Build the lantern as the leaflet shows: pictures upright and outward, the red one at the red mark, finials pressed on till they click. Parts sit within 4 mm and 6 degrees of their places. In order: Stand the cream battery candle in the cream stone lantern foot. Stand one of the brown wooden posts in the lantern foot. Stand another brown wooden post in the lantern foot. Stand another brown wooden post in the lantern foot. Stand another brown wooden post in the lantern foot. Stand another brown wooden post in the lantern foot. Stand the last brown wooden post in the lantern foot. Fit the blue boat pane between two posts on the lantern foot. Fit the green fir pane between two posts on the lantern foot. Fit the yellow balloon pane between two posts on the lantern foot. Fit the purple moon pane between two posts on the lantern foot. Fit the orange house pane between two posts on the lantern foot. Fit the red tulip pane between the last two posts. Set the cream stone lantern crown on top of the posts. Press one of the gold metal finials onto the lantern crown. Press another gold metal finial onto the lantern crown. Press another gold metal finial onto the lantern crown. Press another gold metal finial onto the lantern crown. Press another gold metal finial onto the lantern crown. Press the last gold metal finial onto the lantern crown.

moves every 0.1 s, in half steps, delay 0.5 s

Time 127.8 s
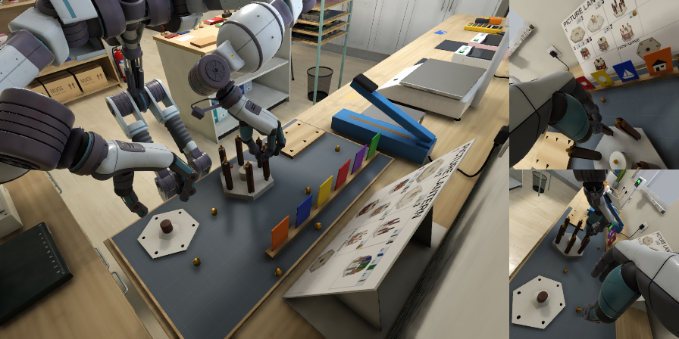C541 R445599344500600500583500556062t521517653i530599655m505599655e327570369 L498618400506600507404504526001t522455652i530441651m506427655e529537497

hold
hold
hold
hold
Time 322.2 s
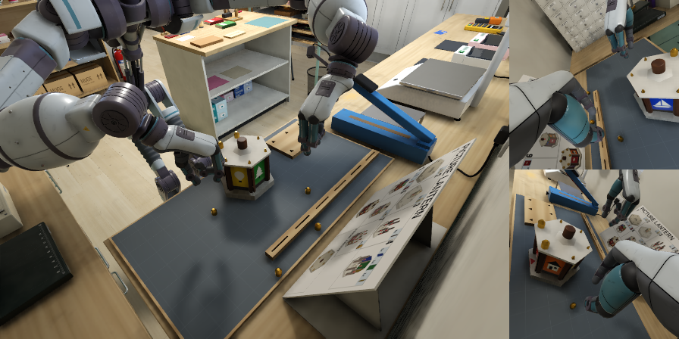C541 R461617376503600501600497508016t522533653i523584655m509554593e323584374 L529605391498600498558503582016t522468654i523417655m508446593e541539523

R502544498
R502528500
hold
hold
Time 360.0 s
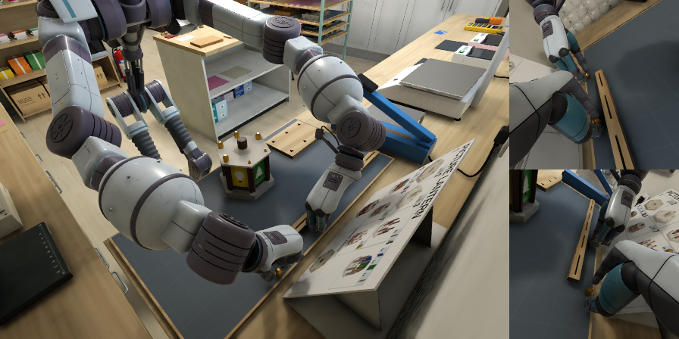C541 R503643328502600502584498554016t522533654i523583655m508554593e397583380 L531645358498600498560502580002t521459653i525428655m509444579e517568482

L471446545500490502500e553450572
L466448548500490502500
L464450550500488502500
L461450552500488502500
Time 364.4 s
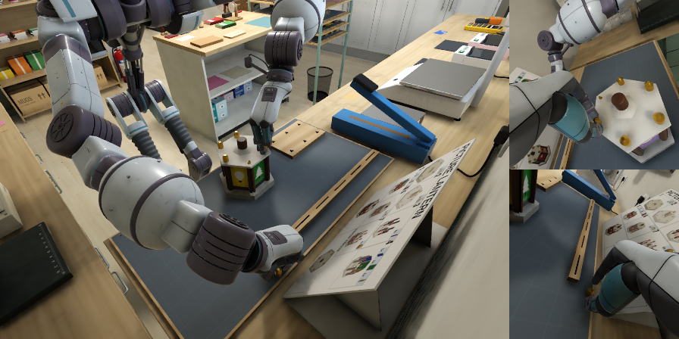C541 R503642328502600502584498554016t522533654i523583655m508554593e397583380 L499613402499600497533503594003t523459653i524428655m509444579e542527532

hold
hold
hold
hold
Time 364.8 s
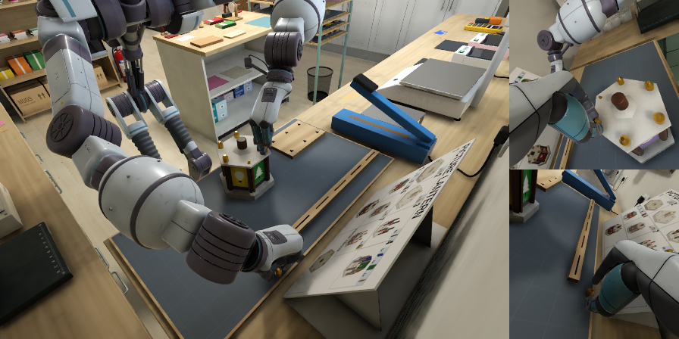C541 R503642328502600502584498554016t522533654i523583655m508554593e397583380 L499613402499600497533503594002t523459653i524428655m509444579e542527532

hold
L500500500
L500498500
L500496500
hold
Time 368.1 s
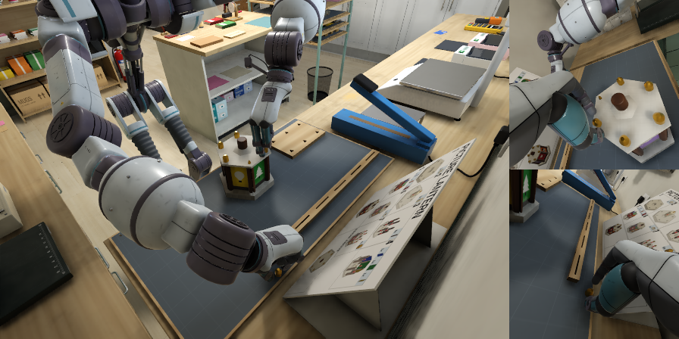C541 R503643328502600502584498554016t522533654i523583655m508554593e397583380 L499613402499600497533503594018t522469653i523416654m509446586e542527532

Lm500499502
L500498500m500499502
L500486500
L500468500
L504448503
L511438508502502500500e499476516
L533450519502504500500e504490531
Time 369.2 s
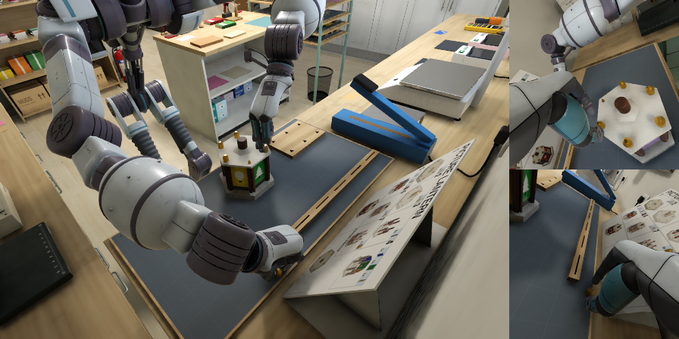C541 R503643328502600502584498554016t522533654i523583655m508554593e397583380 L500606403499600497533503594015t522467653i523417654m509446593e542524535

L575502545502510500500e508526544
L575496541502510500500e506522544
L575500543504508501500e504522540
L575496541502508498500e503516537
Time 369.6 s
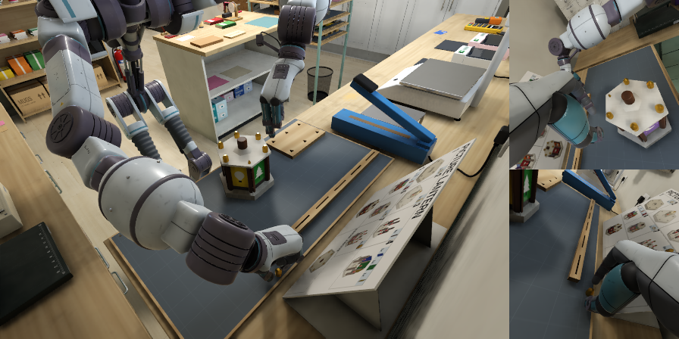C541 R503643328501600502584498554016t522533654i523583655m508554593e397583380 L510600409499600498537502593015t522467653i523417654m509446593e544526545

Re504492503 L575496543502510498500e502514531
L575498543502510498500e501514525
L577496542502510500500e500510522
Re500502500 L577502544502510500500
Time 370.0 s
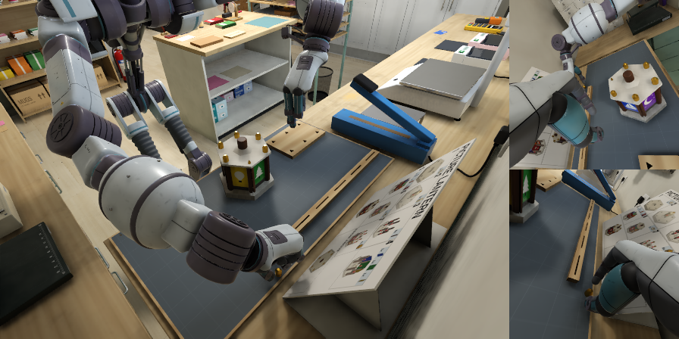C541 R503643328501600502584498554016t522533654i523583655m508554593e397584380 L526600418499600498544502590015t522467653i523417654m509446593e545532554

L575498541502508500500e500510518
L560504536502506498500
L543492521502504498500
L520498512502504498500
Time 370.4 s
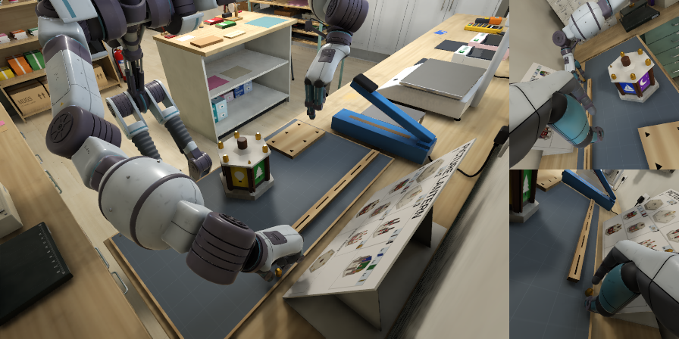C541 R503642328502600501584498554016t522533654i523583655m508554593e397582380 L541599427500600499550501587015t522467653i523417654m509446593e545535560

hold
hold
hold
R500502500
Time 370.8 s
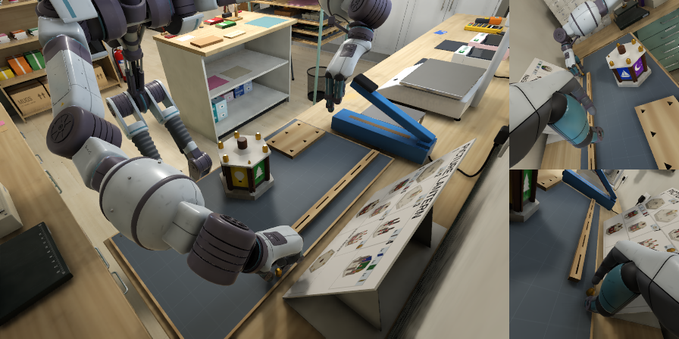C541 R503642328502600502584498554016t522533654i523583655m508554593e397583380 L555599434500600499554501584015t522467653i523417654m509446593e546537563

R502504500
R502508500
R502508500
R500508500
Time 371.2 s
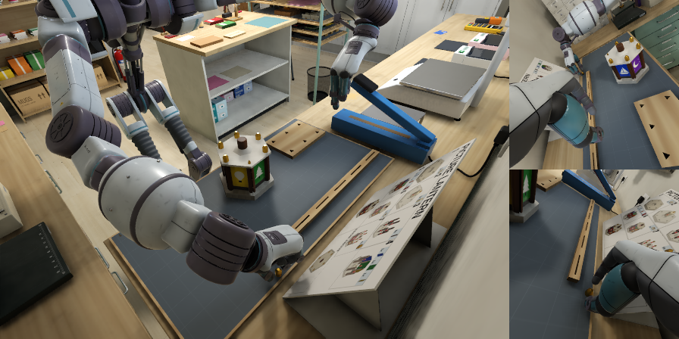C541 R503643328502600502584498554016t522533654i523583655m508554593e397583380 L556599435500600501555500583015t522467653i523417654m509446593e546537562

R500506500
hold
R500502502
hold
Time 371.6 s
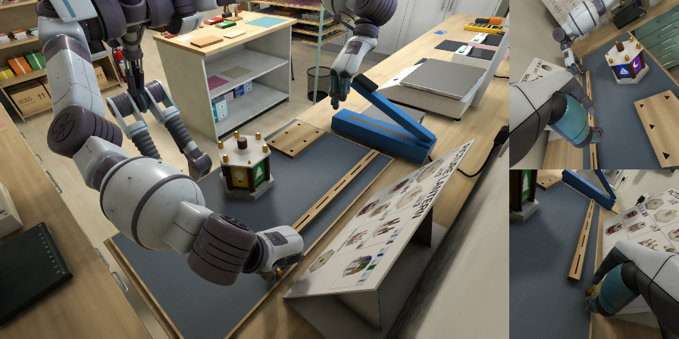C541 R503644328502600502584498554016t522533654i523583655m508554593e398583380 L556599435500600501555499583015t522467653i523417654m509446593e546537562

R500502500
hold
hold
R498500500t499503500i500498500
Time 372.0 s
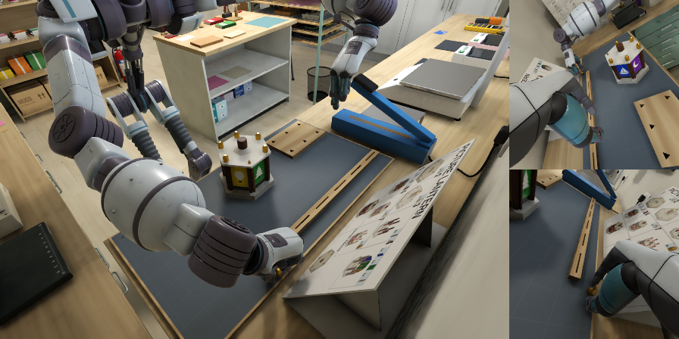C541 R503645328502600502584498554016t522533654i523583655m508554593e398583380 L556599435500600501555499583015t522467653i523417654m509446593e546537562

Rt500506500i501495500
R496500499t500506500i501495500
R498500500t500506500i500495500
Rt500506500i500495500
Rt500505500i501495500
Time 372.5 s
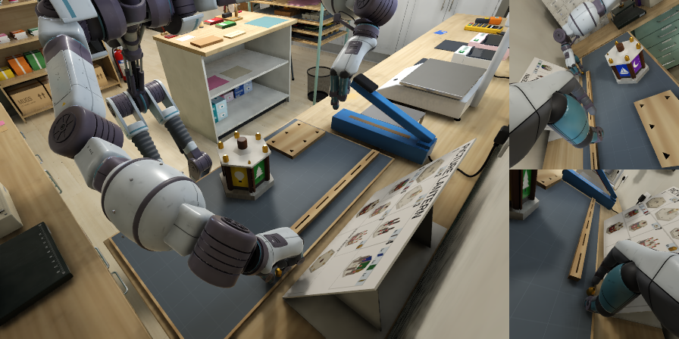C541 R503645328502600502584498554016t522533654i523583655m508554593e398583380 L556599435500600501555499583015t522467653i523417654m509446593e546537562

Rt500506500i501494500
Rt500504499i500496499
Rt501508497i501493497m501500497
Rt501512495i502489495m501499496
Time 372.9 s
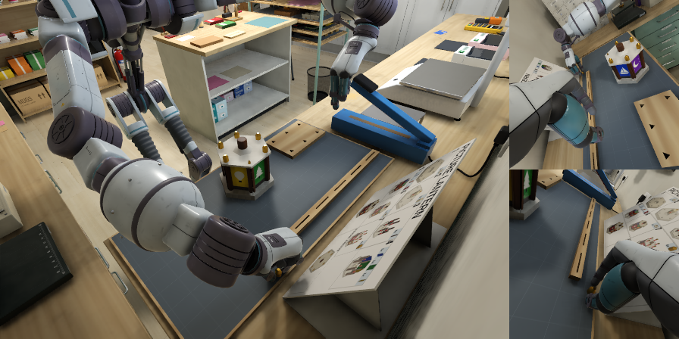C541 R503645328502600502584498554007t522539654i524578655m508554593e397584380 L556599435500600501555499583015t522467653i523417654m509446593e546537562

Rt501512496i502489496m500500496
Ri501488497m500500496
Rm500500496
R500494500i502488497m500500496
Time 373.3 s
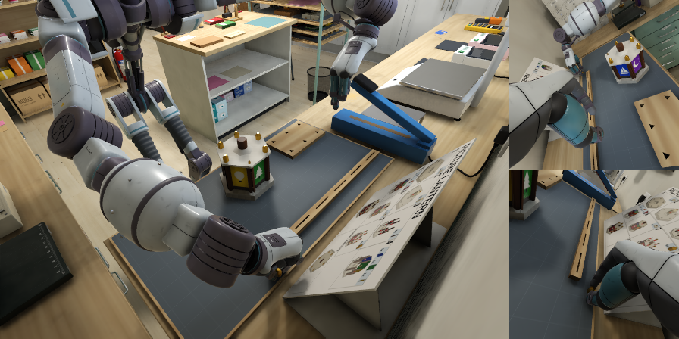C541 R503645328502600502584498554002t521542654i524575655m508554593e397584380 L556599435500600501555499583015t522467653i523417654m509446593e546537562

R500482500
R502464500m500500496
R501444504
R499434516500502500500t503512496m500500496
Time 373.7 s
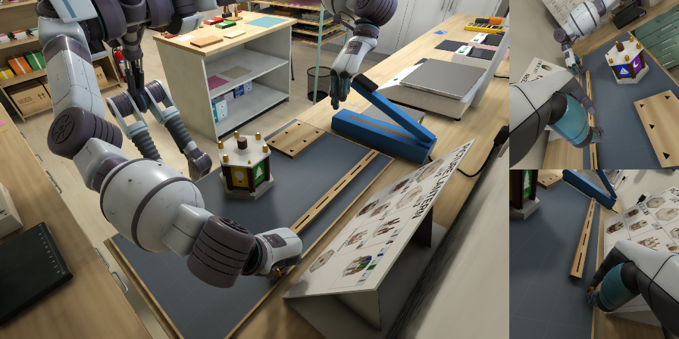C541 R503645328502600502584498554001t521543653i524574655m509554588e397584380 L556599435500600501555499583015t522467653i523417654m509446593e546537562

R492438533
R486452550500504500500m500501498
R482458560502504500500
R483462566502506500500e436514485
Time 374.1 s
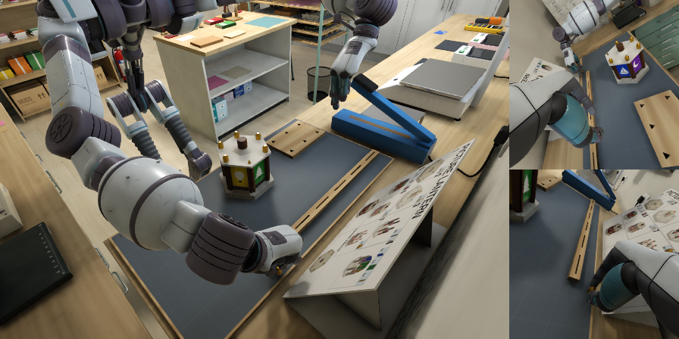C541 R503640328502600502584498554001t521543653i524574655m509554583e396582379 L556599435500600501555499583015t522467653i523417654m509446593e546537562

R483462566e441508487
R483464566502504498500e447506490
R485464566502504498500
R485462566502506498500
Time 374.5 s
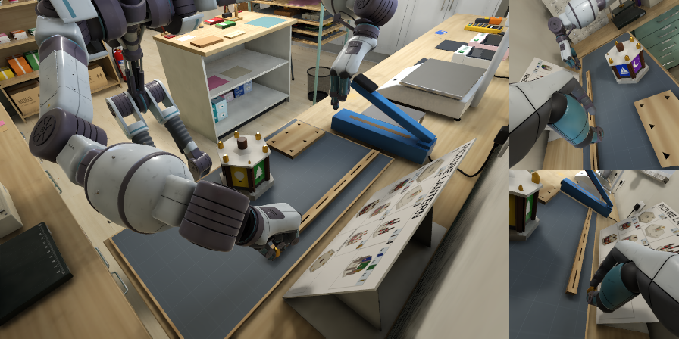C541 R502630334501600501585498553001t521543653i524574655m509555580e388583376 L556599435500600501555499583015t522467653i523417654m509446593e546537562

R483464566502506500500
R483464566502506500500
R485460568502504500500
R484462570502504500500
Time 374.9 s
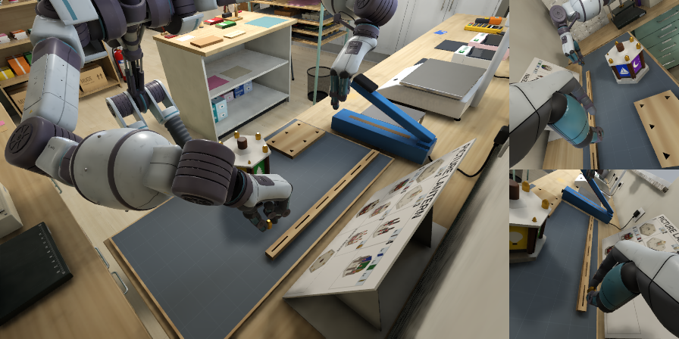C541 R498621349502600501587498549001t521543653i524574655m509555579e373585373 L556599435500600501555499583015t522467653i523417654m509446593e546536562

R485462568502506500500
R483468568502506500500e474494495
R482476572502506500500e474496495
R482492572502506500500
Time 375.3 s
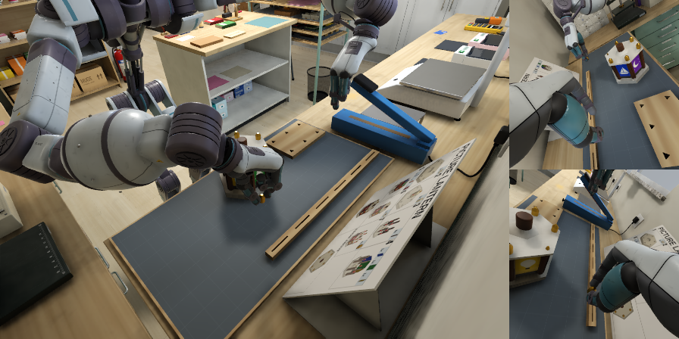C541 R495614360502600500589498546001t521543653i524574655m509555579e368586372 L556599435500600501555499583015t522467653i523417654m509446593e546537562

R482506572502506500500
R486514560
R492516541t503511497
R495514524
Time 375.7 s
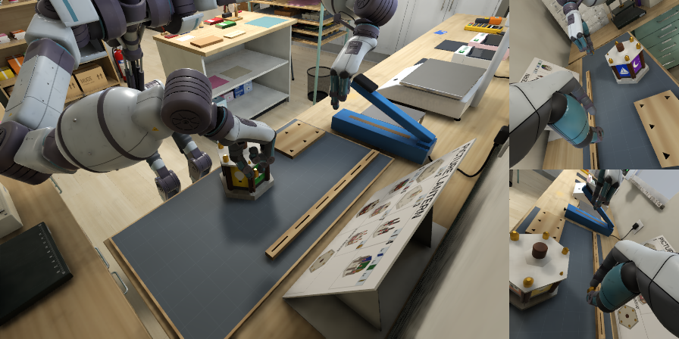C541 R491606376502600501591498542001t521543653i524574655m509555579e361585371 L556599435500600501555499583015t522467653i523417654m509446593e546537562

hold
hold
hold
hold
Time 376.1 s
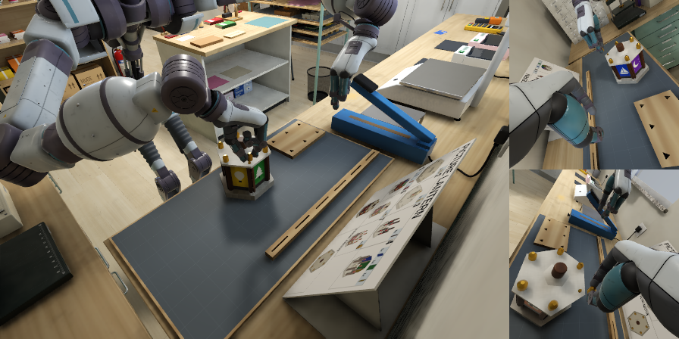C541 R488607388502600501592498539001t521543653i524574655m509555579e358587372 L556599435500600501555499583015t522467653i523417654m509446593e546537562

hold
R500502498
R500506498502500498500
R500510498
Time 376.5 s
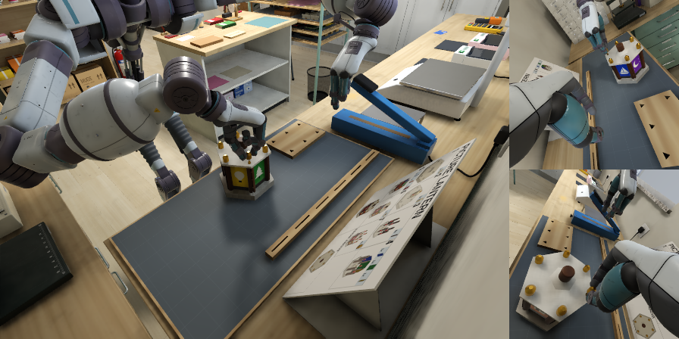C541 R488609391502600501592498539001t522543653i524574655m509555579e357589372 L556599435500600501555499583015t522467653i523417654m509446593e546537562

R498510500
R500508500
R500506502
R500504502
R500504502
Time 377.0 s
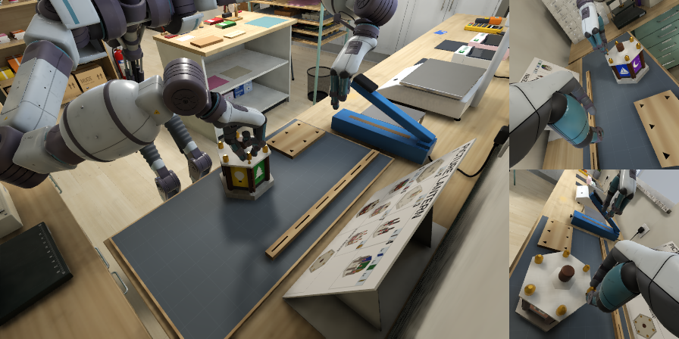C541 R488609391502600502592497539001t522543653i524574655m509555579e357589372 L556599435500600501555499583015t522467653i523417654m509446593e546537562

R500506500
R500506500
R500504500
R500504500
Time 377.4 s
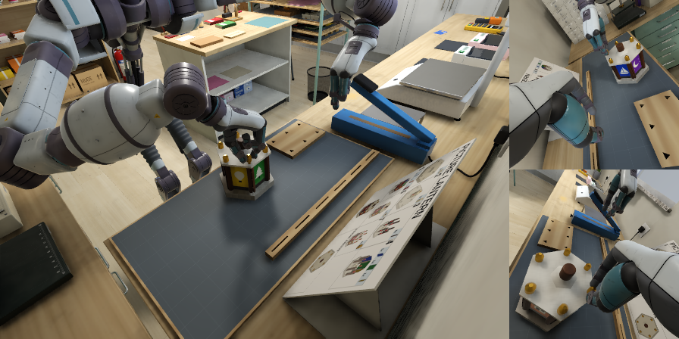C541 R488611391503600502592497539001t522543653i524574655m509555579e356590373 L556599435500600501555499583015t522467653i523417654m509446593e546537562

R502504500
R500504500
R500504500
R500506500
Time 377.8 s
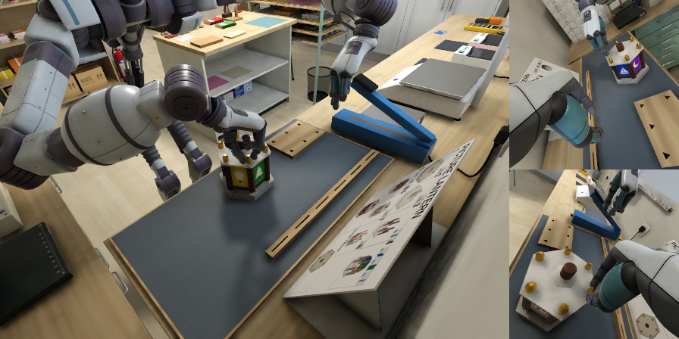C541 R488612391503600502592497539001t522543653i524574655m509555579e356590373 L556599435500600501555499583015t522467653i523417654m509446593e546537562

R500506500
R500506500
hold
hold
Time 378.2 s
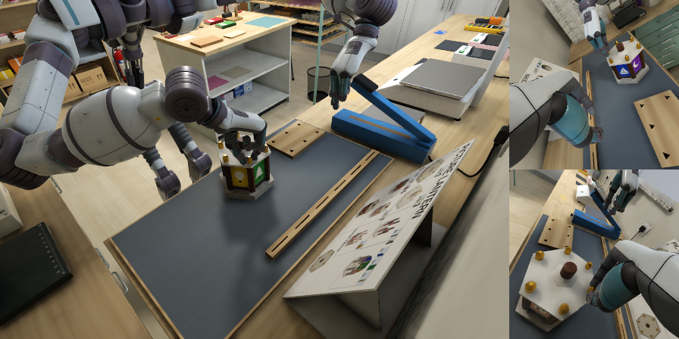C541 R488613391503600502592497539001t522543653i524574655m509555579e356591373 L556599435500600501555499583015t522467653i523417654m509446593e546537562

hold
Rt504511497
R500502498
R500500500
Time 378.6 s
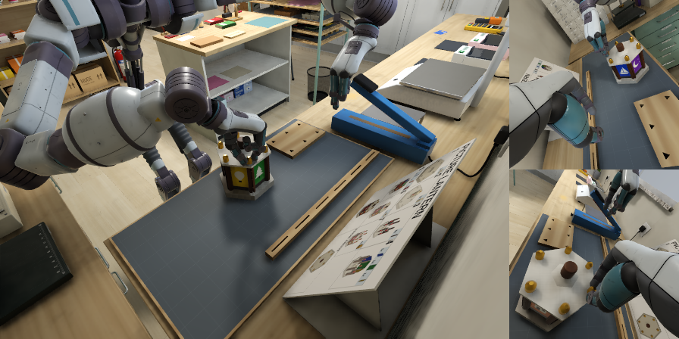C541 R488613391503600502592497539001t522543653i524574655m509555579e356591373 L556599435500600501555499583015t522467653i523417654m509446593e546537562

R500498500
hold
R498496500
hold
hold
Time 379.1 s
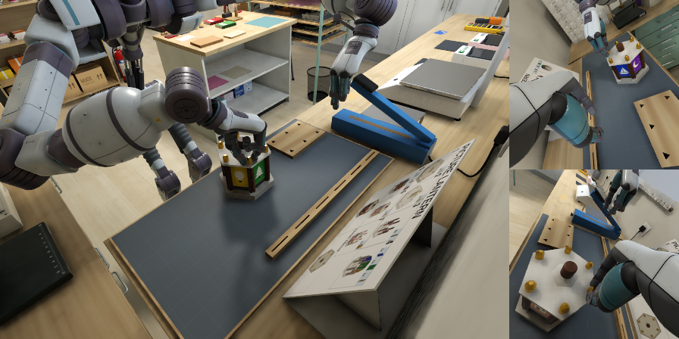C541 R488613391503600502592497539001t522543653i524574655m509555579e356591373 L556599435500600501555499583015t522467653i523417654m509446593e546537562

hold
hold
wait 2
R500500500
R500502500
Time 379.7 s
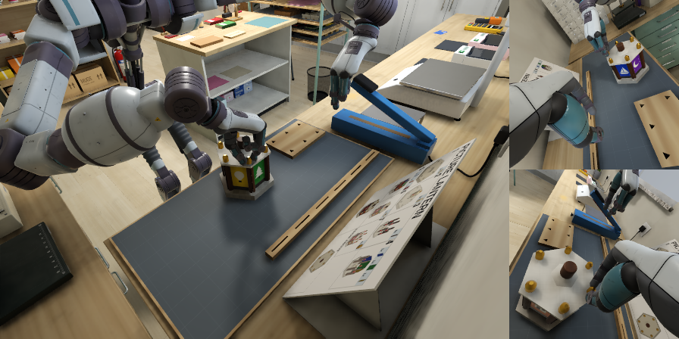C541 R488613391503600502592497539001t523543653i524574655m509555579e356591373 L556599435500600501555499583015t522467653i523417654m509446593e546537562

hold
R498504500
hold
hold
R500500500
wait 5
Rt501507498i501493498
Rt500501500i500499500
Rt500499500i500501500
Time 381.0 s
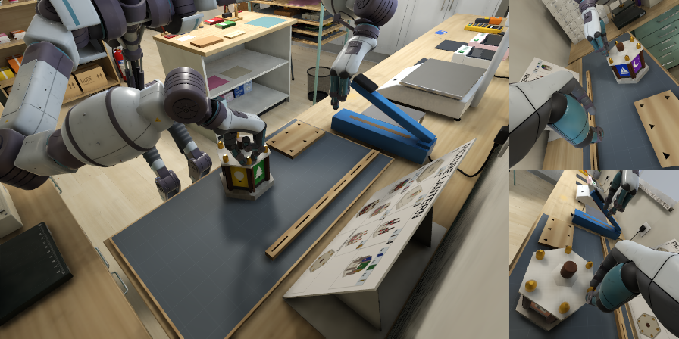C541 R488613391503600502592497539001t523543653i524574655m509555579e356591373 L556599435500600501555499583015t522467653i523417654m509446593e546537562

hold
Rt501499500i500501500
Ri500501500
Rt501496500i500504500
Rt500491500i499508500m500499506
Rt499490500m500499505
Rt499491500m500500507
Rt499494500m500501505
Rt499499500m500501505
Rt500503500
Rm500500503
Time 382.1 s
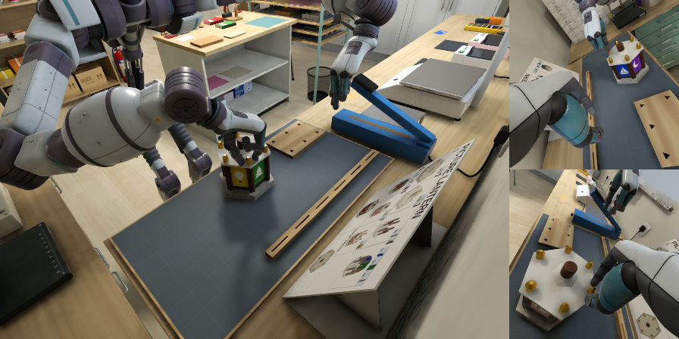C541 R488613391503600502592497539010t523537653i524580655m509555581e356591373 L556599435500600501555499583015t522467653i523417654m509446593e546537562

Rt500503500
Rm500500502
Rm500499502
hold
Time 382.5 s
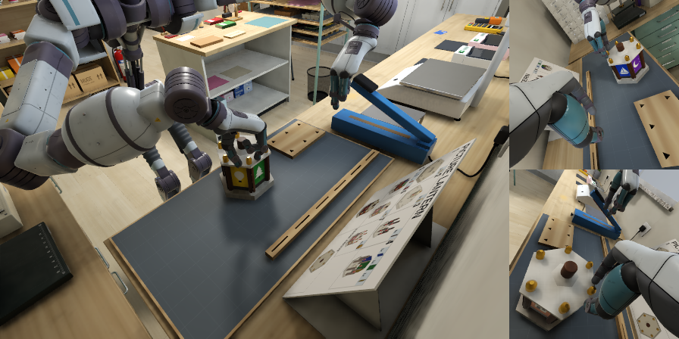C541 R488613391503600502592497539020t521529653i523584655m509555589e356591373 L556599435500600501555499583015t522467653i523417654m509446593e546537562

R500488500
R502472500
R500452498
R496440491
R483448470500498500500
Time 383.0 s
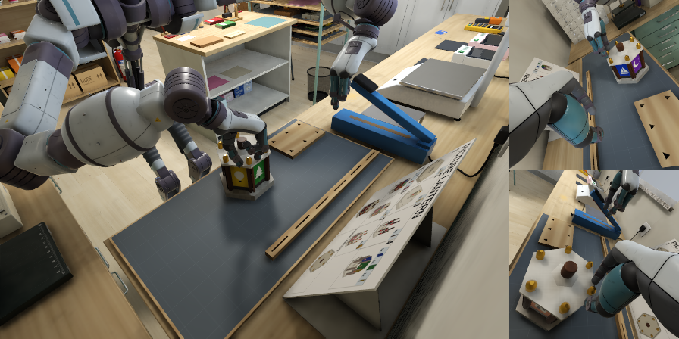C541 R488613391503600502592497539016t522533653i523584655m509554593e356591373 L556599435500600501555499583015t522467653i523417654m509446593e546537562

R473466450500496502500
R462488433500494502500
R459494429500492502500
R456498424500492502500
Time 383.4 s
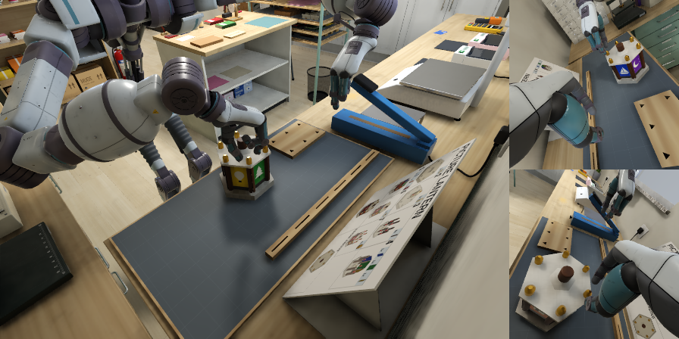C541 R488607391503600502592497539016t522533653i523584655m509554593e357589372 L556599435500600501555499583015t522467653i523417654m509446593e546537562

R456496424500492502500e469482494
R458496424498492502500
R458496424498492502500
R459498427500492502500
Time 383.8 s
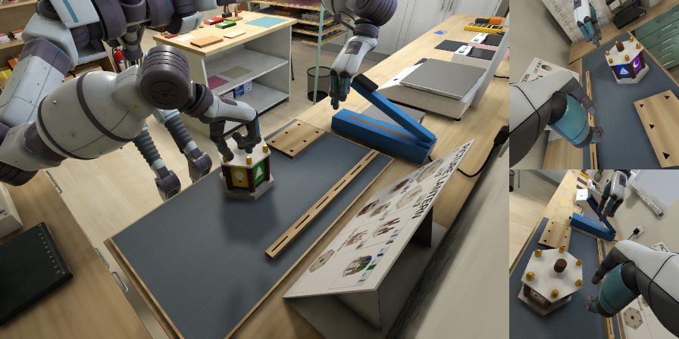C541 R482600381502600502591497542016t522533653i523584655m509554593e354585371 L556599435500600501555499583015t522467653i523417654m509446593e546537562

R458498424500492502500
R458498424498492502500
R456496424498492502500
R458496424498492502500e491480494
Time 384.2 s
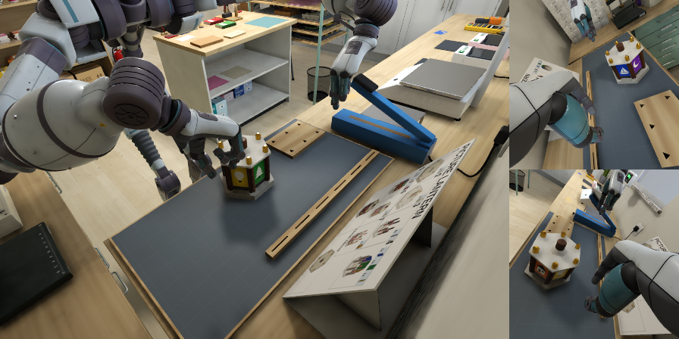C541 R473600366501600501588498547016t522533653i523584655m509554593e348582370 L556599435500600501555499583015t522467653i523417654m509446593e546537562

R459500427500492502500e493480495
R465500440500494502500
R474498456498496502500
R484498479498498502500
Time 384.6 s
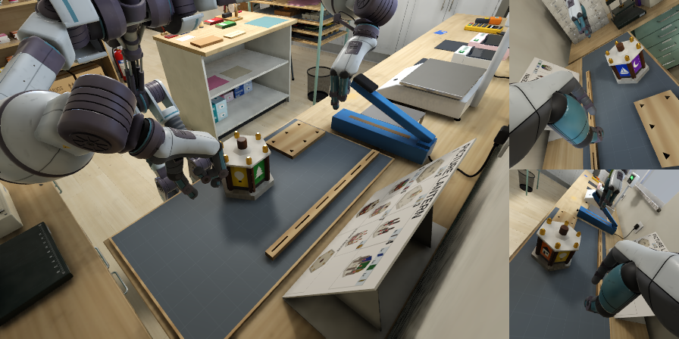C541 R463599348501600501585499553016t522533653i523584655m509554593e344580369 L556599435500600501555499583015t522467653i523417654m509446593e546537562

hold
R500500500
hold
hold
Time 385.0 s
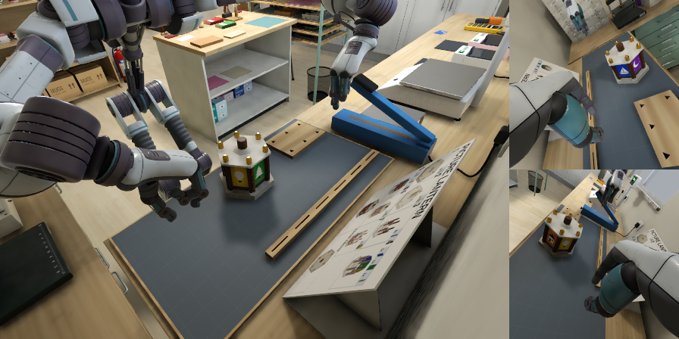C541 R456599336500600501583499557016t522533653i523584655m509554593e343577368 L556599435500600501555499583015t522467653i523417654m509446593e546537562

Rt500498500i499502499 Lt500504500i500496500
Rt500494500i499505499 Lt500507500i499493500
Rt500491500i499508500 Lt500510500i499490500
Rt500490500i499510500 Lt500511500i499490500
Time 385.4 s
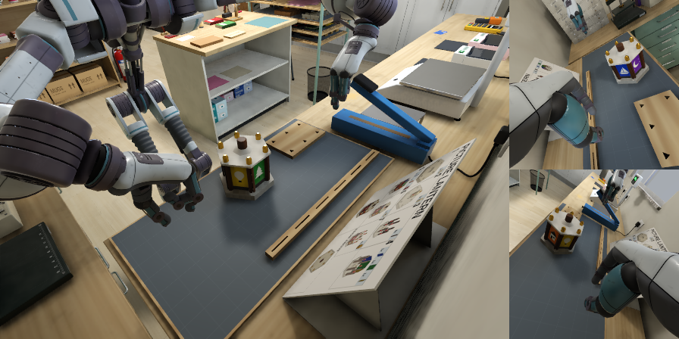C541 R455599335500600500582500557016t522533653i523584655m509554593e343576368 L556599435500600501555499583015t522467653i523417654m509446593e546537562

Rt500489500i499511500 Lt500511500i499489500
Rt500489500i499511500 Lt500511500i500489500
Rt500489500i500511500 Lt500511500i500489500
Rt500489500i500510500 Lt500511500i500490500
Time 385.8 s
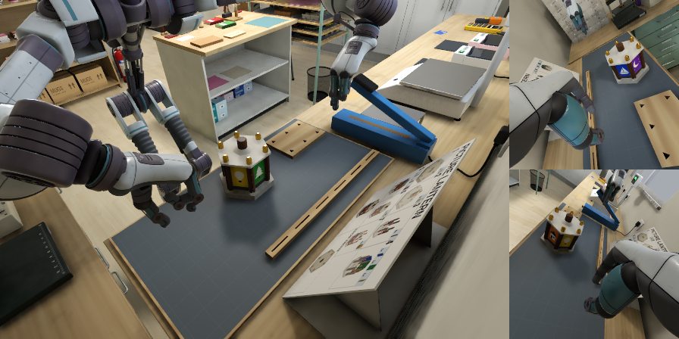C541 R455599335500600500582500557021t521529653i522587654m509554593e343576368 L556599435500600501555499583023t521472653i522412654m509446593e546537562

Rt500489500i500510500 Lt500511500i500490500
Rt500489500i500510500 Lt500511500i500489500
Rt500489500i500511500 Lt500511500i500489500
Rt500489500i500511500 Lt500511500
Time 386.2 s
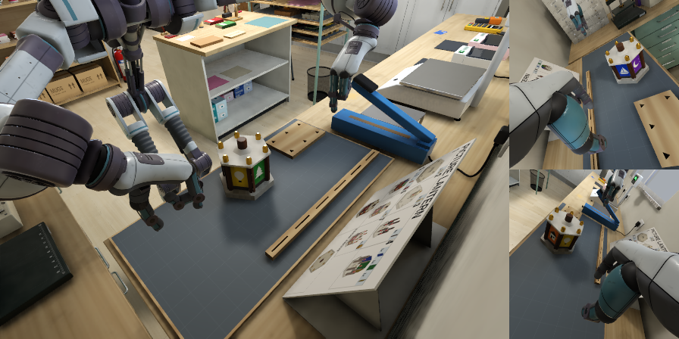C541 R455599335500600500582500557044t521514653i521603655m509554593e343576368 L556599435500600501555499583047t521488653i522396655m509446593e546537562

Rt500489499i500510499 Lt500510499i500491499
Rt500491498i500508498 Lt500507498i500492498
Lt500504499
hold
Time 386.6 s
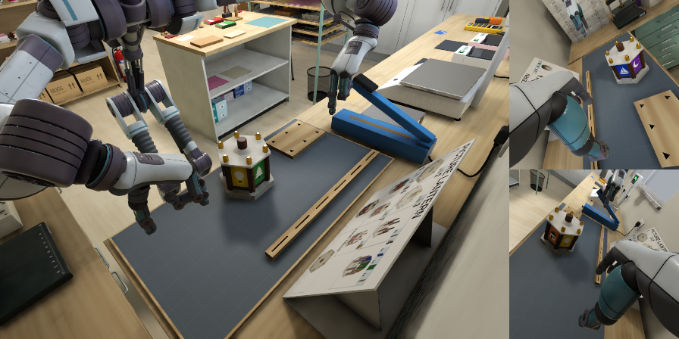C541 R455599335500600500582500557066t521499654i521617655m509554593e343576368 L556599435500600501555499583069t521502653i521381655m509446593e546537562

hold
hold
hold
hold
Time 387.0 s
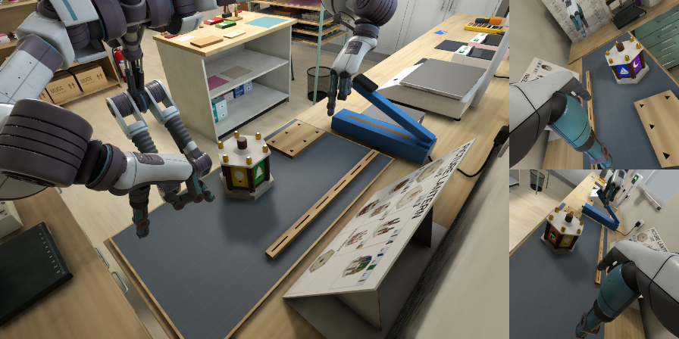C541 R455599335500600500582500557082t521488652i521627654m509554593e343576368 L556599435500600501555499583083t521512652i521371653m509446593e546537562

hold
hold
hold
hold
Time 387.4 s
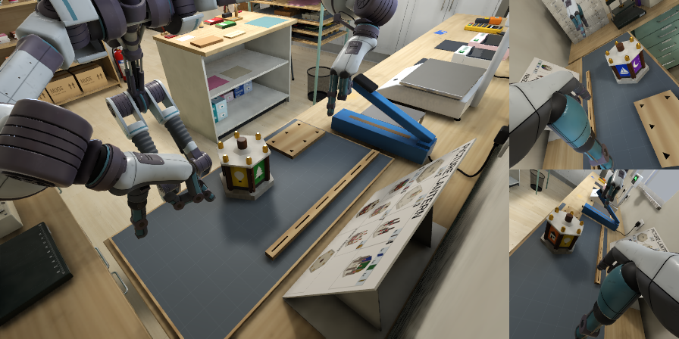C541 R455599335500600500582500557084t521487652i521628653m509554593e343576368 L556599435500600501555499583085t521514652i521370653m509446593e546537562

hold
hold
hold
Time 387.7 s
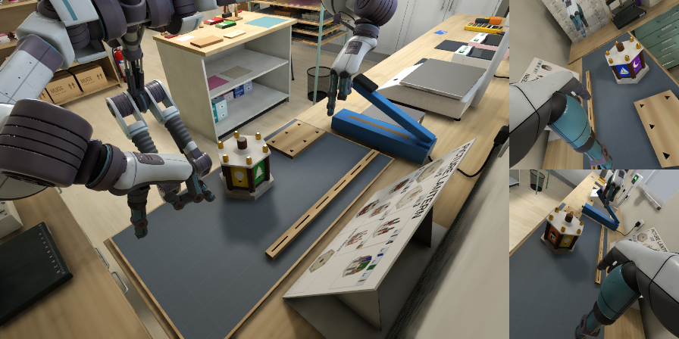C541 R455599335500600500582500557084t521487652i521628653m509554593e343576368 L556599435500600501555499583085t521514652i521370653m509446593e546537562

hold
hold
hold
hold
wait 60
done
